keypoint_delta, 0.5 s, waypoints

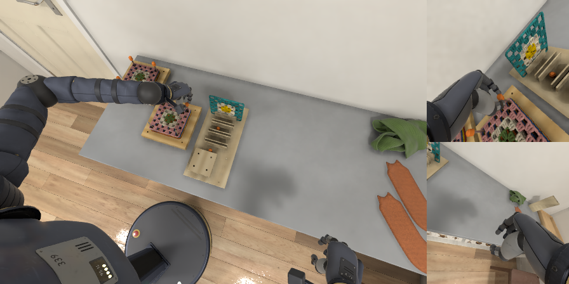R 252 596 -89, 0 100 0, 58 0 82, 15, tips 15 26 124, 15 68 126, 6 43 74, -10 40 66, -22 39 59. L -145 688 433, 2 100 2, -60 3 -80, 5, tips 15 -32 124, 16 -60 126, 6 -45 63, -11 -43 56, -22 -42 51. Base. Camera 794, -5 93 35, 100 5 0

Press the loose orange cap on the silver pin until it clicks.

R500500500498500496503500503t500500500i500500500m500500500r500500500l500500500 L500500500494500491506500508t500507500i499492500m500501506r501503504l501502505 B500500500
